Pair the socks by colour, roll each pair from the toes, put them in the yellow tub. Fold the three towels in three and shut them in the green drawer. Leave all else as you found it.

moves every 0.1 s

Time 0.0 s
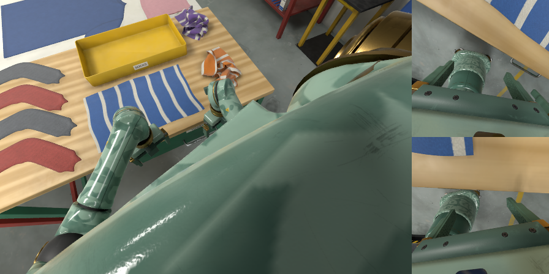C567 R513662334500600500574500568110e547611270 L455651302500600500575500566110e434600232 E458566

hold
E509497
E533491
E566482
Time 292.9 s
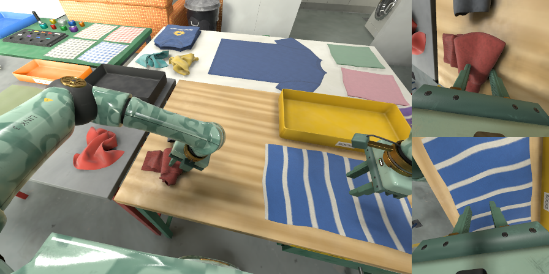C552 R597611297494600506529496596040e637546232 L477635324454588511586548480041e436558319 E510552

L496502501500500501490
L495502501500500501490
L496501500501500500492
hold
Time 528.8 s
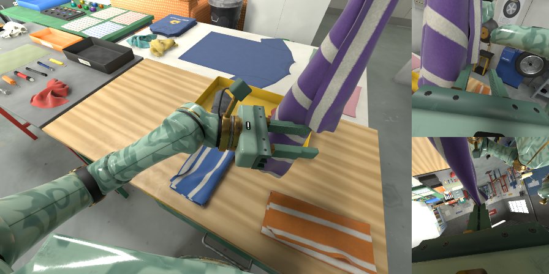C552 R545496311408538508486487402002e598546289 L548563297599505489489500401040e432598292 E510552

L501500506e501498502
L500499506e500498503
L500499505e500498502
L500500504e500498502
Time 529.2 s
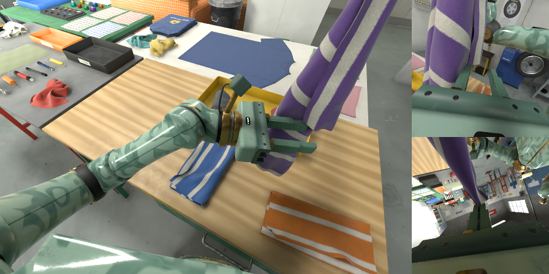C552 R545496311408538508486487402002e598546289 L548563300599505489489500401040e432597293 E510552

L500500503e499499502
L499500502e499499501
L499499501e500499500
hold
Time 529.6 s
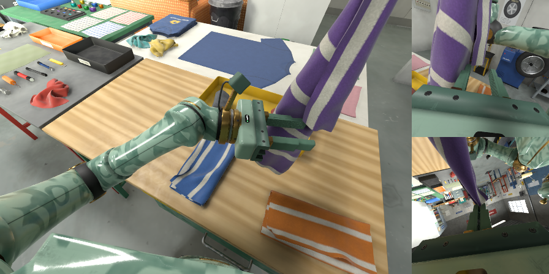C552 R545496311408538508486487402002e598546289 L548563301599505489489500401040e432596294 E510552

hold
hold
hold
hold
hold
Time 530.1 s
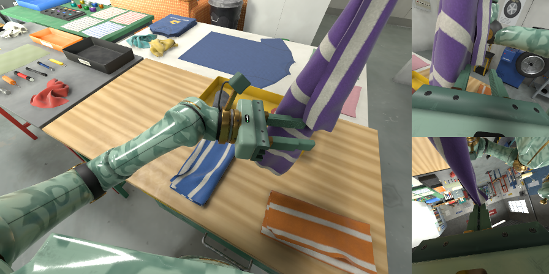C552 R545496311408538508486487402002e598546289 L548563301599505490490500401040e432596294 E510552

hold
hold
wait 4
L501500501
L503500502
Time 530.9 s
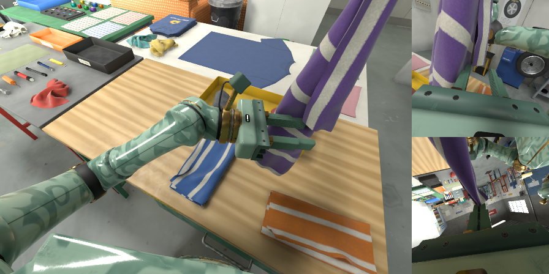C552 R545496311408538508486487402002e598546289 L548563301599505490490500401040e432596294 E510552

L504499502
L504499502
L504500502
L504500502
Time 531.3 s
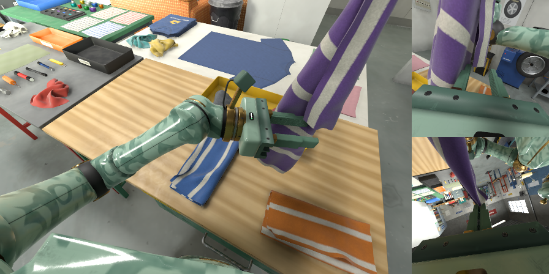C552 R545496311408538508486487402002e598546289 L550563302599505489489500401040e434596294 E510552

L503498501
L502496501
L502494501
L502493500
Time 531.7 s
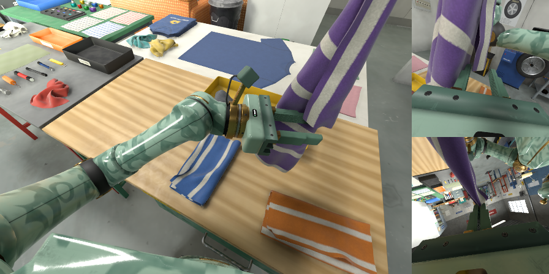C552 R545496311408538508486487402002e598546289 L551561303599505489489500401040e435595296 E510552

L501492500
L501493499
L501493499
L500493499
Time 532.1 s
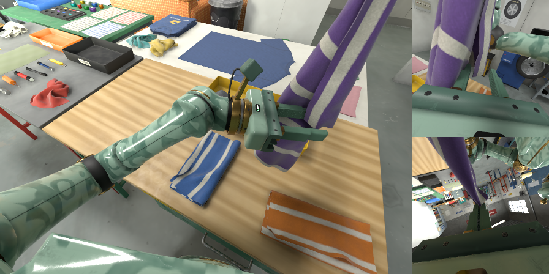C552 R545496311408538508486487402002e598546289 L552558303599505490490500401040e437594297 E510552

L500493499
L500494498
L500495498
L500495499
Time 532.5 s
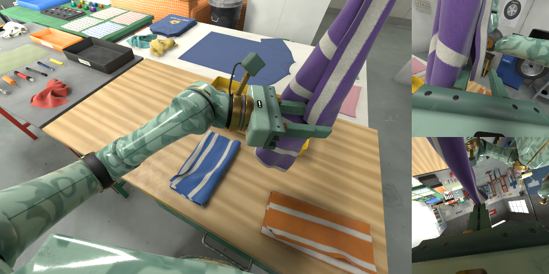C552 R545496311408538508486487402002e598546289 L552556303599505490489500401040e437593298 E510552

L500496500
L500497500
hold
L500499499
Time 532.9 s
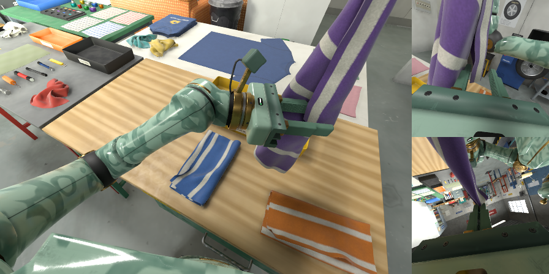C552 R545496311408538508486487402002e598546289 L552555303599505490490500401040e438592299 E510552

hold
L500500499
hold
hold
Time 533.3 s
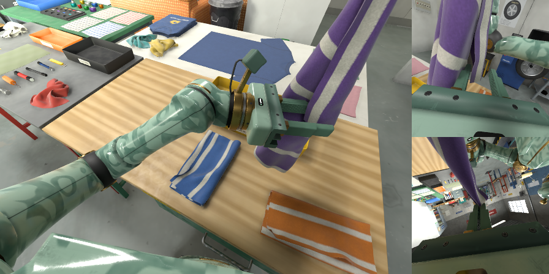C552 R545496311408538508486487402002e598546289 L552555302599505490489500401040e438592299 E510552

hold
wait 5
L501499502500500500480
L501499505
hold
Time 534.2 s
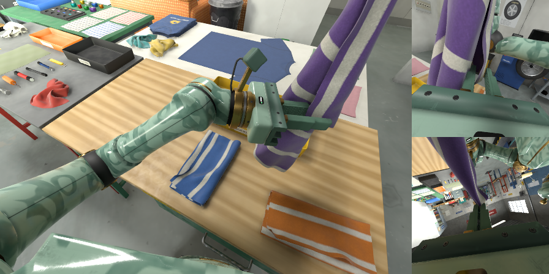C552 R545496311408538508486487402002e598546289 L552555304599505490490500401020e438592299 E510552

L500500501
hold
hold
hold
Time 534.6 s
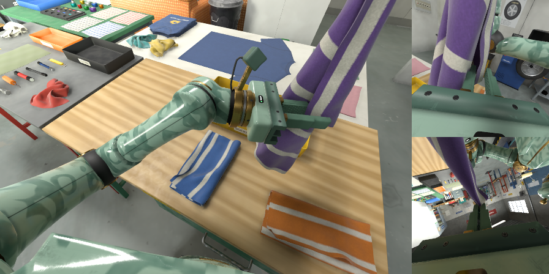C552 R545496311408538508486487402002e598546289 L552555304599505489489500401020e438591299 E510552

hold
hold
L500500500500500500480
L501500502
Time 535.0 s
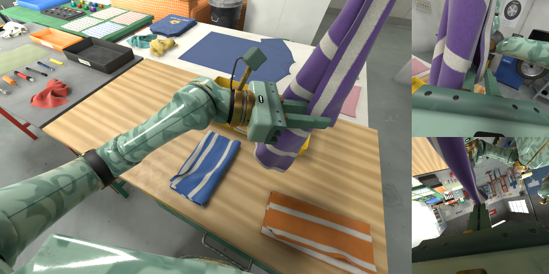C552 R545496311408538508486487402002e598546289 L553555304599505490489500401018e438591299 E510552

L501499504
L501499503
hold
hold
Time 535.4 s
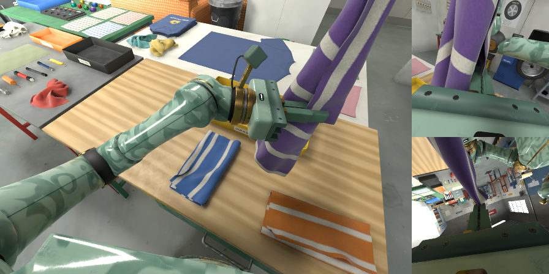C552 R545496311408538508486487402002e598546289 L553555305599505490490500401002e438591300 E510552

hold
hold
hold
hold
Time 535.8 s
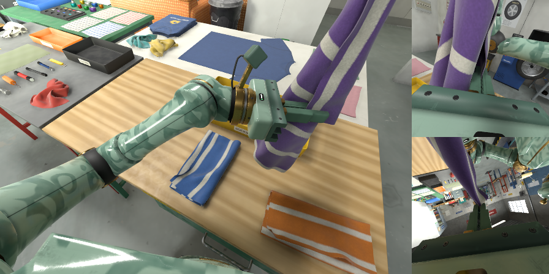C552 R545496311408538508486487402002e598546289 L553555305599505490490500401002e438591300 E510552

hold
hold
hold
hold
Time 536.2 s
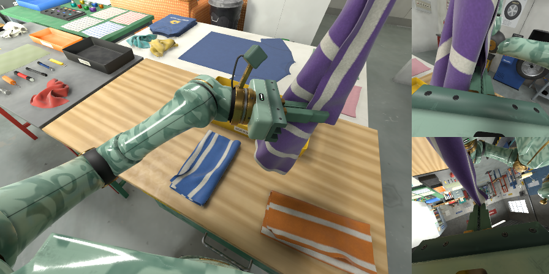C552 R545496311408538508486487402002e598546289 L553555305599505490489500401002e438591300 E510552

hold
hold
hold
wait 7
R500499501498502501500 L497499500
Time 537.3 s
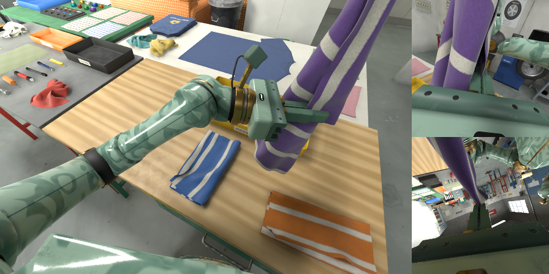C552 R545496311408538508486487402002e598546289 L553555305599505490489500401002e438591300 E510552

R501499503495504502500 L494499500502499501500
R502500504493506503500 L491499501503498502500
R502500504492507503500 L490498503503497502500
R502500505490508503500 L489496503504497502500
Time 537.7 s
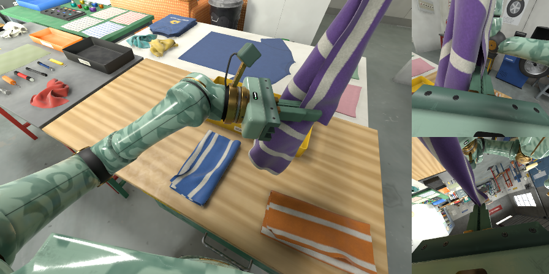C552 R546496313407535513478476405002e599547288 L550554306599508493492503400002e435590300 E510552

R502500506489509503500 L488496504504497502500
R502500507489509504500 L487496505504497502500e491497501
R503501507488510504500 L486496506505496503500e491496502
R503501507488510504500 L485495506506496504500e489494503
